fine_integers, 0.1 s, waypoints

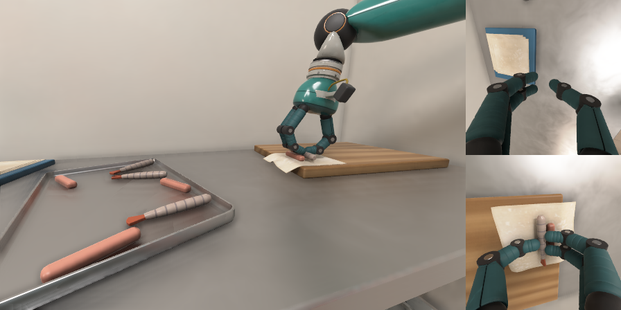R 492 -278 880, 2 21 -98, 10 97 21, 6, tips 0 -13 129, 12 10 131, -12 9 130. L 475 324 962, 31 0 -95, -95 1 -31, 17, tips 0 18 145, 12 -17 147, -12 -17 146. Base. Head -18 12. Camera 184 -29 957, 93 -30 -21, -31 -95 0
49225,-27793,87969,1560,31093,3304,593,0,-1347,12923,1152,1003,13120,-1152,910,13047,47522,32436,96212,-20428,20606,-3316,1730,0,1783,14510,1152,-1663,14659,-1151,-1651,14620,0,0,0,-3126,2092

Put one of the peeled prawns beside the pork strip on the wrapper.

49219,-27797,88010,1599,31139,3148,620,0,-1450,12926,1151,1101,13119,-1152,1009,13048,47548,32437,96223,-20464,20585,-3367,1832,0,1802,14502,1152,-1767,14642,-1151,-1612,14640,43,11,-3,-3122,2092
